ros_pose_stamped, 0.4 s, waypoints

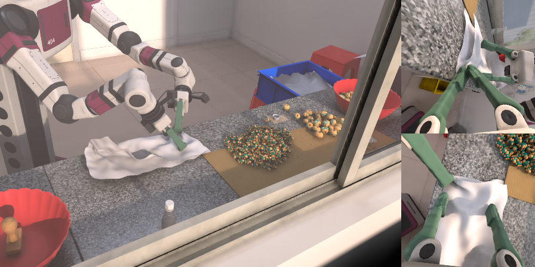R 600 -215 777, 41 36 -84, 71 -71 4, 79. L 592 -143 767, 16 -89 -43, 7 -42 90, 0. Camera 845 -1125 1433, -15 82 -56, 97 23 8
right_pose: {position: {x: 0.5998, y: -0.2154, z: 0.7773}, orientation: {x: -0.883, y: -0.372, z: -0.271, w: 0.091}}
right_gripper: {position: 0.0786}
left_pose: {position: {x: 0.5917, y: -0.1429, z: 0.7668}, orientation: {x: 0.841, y: 0.073, z: 0.046, w: 0.534}}
left_gripper: {position: 0.0000}

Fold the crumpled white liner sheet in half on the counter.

right_pose: {position: {x: 0.6011, y: -0.2157, z: 0.7651}, orientation: {x: -0.884, y: -0.372, z: -0.268, w: 0.088}}
left_pose: {position: {x: 0.5922, y: -0.1419, z: 0.7598}, orientation: {x: 0.844, y: 0.077, z: 0.043, w: 0.530}}
left_gripper: {position: 0.0002}
